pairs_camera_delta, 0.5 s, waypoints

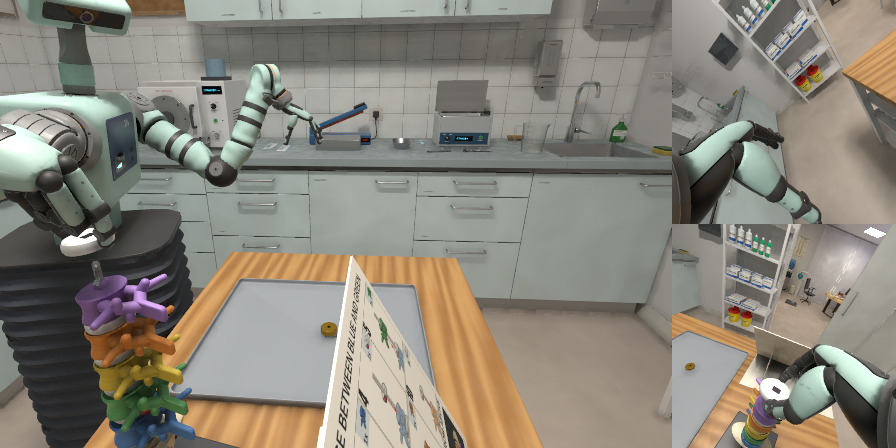R -207 8 313, 11 70 71, 96 12 -27, 15, tips 13 20 104, 12 59 105, 5 38 53. L -99 -247 1146, 1 93 37, -98 8 -17, 81, tips 13 10 103, 18 -89 104, 3 -90 105. Base. Camera 1305, -1 -93 -37

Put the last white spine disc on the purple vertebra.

R: position x=+0 y=+8 z=+1 rotation rx=-0.4 ry=-0.1 rz=+0.4 grip=-14 thumb thumb_x=+0 thumb_y=+3 thumb_z=-1 index index_x=+1 index_y=-4 index_z=-1 middle middle_x=+0 middle_y=+0 middle_z=+3 | L: position x=+0 y=+0 z=+1 | base forward=+0 left=+0 turn_left=+0.0
